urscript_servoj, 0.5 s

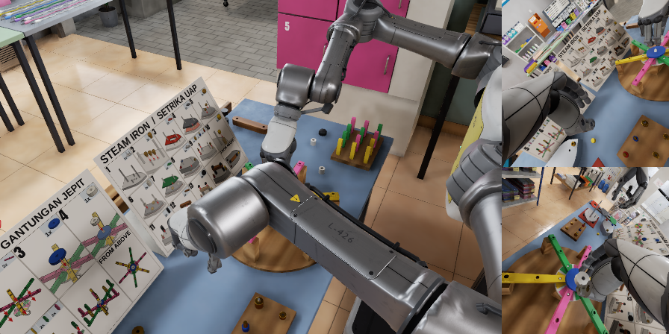R joints 97 28 -81 108 91 -45 10, 500 192 147, 0 -1 -100, -3 100 -1, 23, tips 15 28 134, 25 68 136, 7 67 135, -11 46 60. L joints 108 120 -101 119 110 -55 -6, 484 533 244, 0 0 -100, -92 40 0, 32, tips 15 -27 134, 25 -75 135, 7 -75 135, -11 -44 71. Torso joints 626. Base. Camera 205 849 804, 38 -65 -66, -87 -48 -2
servoj([1.6855, 0.4833, -1.4083, 1.8871, 1.5817, -0.7813, 0.1777]) # right
rq_move(198) # right
set_thumb([0.015, 0.028, 0.134]) # right
set_index([0.025, 0.068, 0.136]) # right
set_middle([0.007, 0.067, 0.135]) # right
set_ring([-0.011, 0.046, 0.060]) # right
servoj([1.8828, 2.0868, -1.7623, 2.0746, 1.9187, -0.9633, -0.1132]) # left
rq_move(176) # left
set_thumb([0.015, -0.027, 0.134]) # left
set_index([0.025, -0.075, 0.135]) # left
set_middle([0.007, -0.075, 0.135]) # left
set_ring([-0.011, -0.044, 0.071]) # left
set_torso([0.626])
set_base([0.000, 0.000, 0.0000])

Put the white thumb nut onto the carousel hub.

servoj([1.6798, 0.4341, -1.4247, 1.8501, 1.5462, -0.7641, 0.1961]) # right
rq_move(234) # right
set_thumb([0.014, 0.035, 0.132]) # right
set_index([0.025, 0.064, 0.134]) # right
set_middle([0.007, 0.065, 0.134]) # right
set_ring([-0.011, 0.046, 0.061]) # right
servoj([1.8837, 2.0869, -1.7610, 2.0743, 1.9200, -0.9658, -0.1129]) # left
set_thumb([0.014, -0.026, 0.134]) # left
set_index([0.025, -0.074, 0.135]) # left
set_middle([0.007, -0.076, 0.135]) # left
set_torso([0.625])
set_base([0.000, 0.000, 0.0006])
